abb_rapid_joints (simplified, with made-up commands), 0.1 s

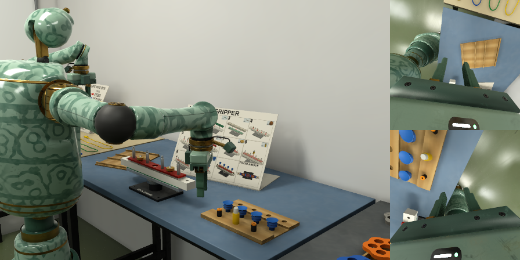R joints 90 90 -90 112 -124 101 -147, 364 -476 141, 0 0 -100, -67 -74 0, 42. L joints 151 86 -119 137 160 -132 22, 283 344 289, -1 -1 -100, 98 18 -1, 37. Torso joints 356. Base. Camera -251 -1455 586, 50 83 -23, 85 -52 -1
T_ROB_R: MoveAbsJ [89.5,90.1,-90.3,111.8,-123.8,100.6,-147.4], v10, fine, tool0;
T_ROB_R: g_MoveTo 41.8;
T_ROB_L: MoveAbsJ [150.7,86.1,-119.2,137.4,159.9,-131.6,21.5], v10, fine, tool0;
T_ROB_L: g_MoveTo 36.9;
Set_torso [356.0];
Set_base [0.0,0.0,0.0];

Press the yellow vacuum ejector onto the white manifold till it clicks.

T_ROB_R: MoveAbsJ [89.6,90.1,-90.2,111.8,-123.9,100.6,-147.3], v300, fine, tool0;
T_ROB_L: MoveAbsJ [150.7,86.1,-119.2,137.3,159.9,-131.6,21.5], v200, fine, tool0;
Set_base [-2.9,-21.0,4.8];
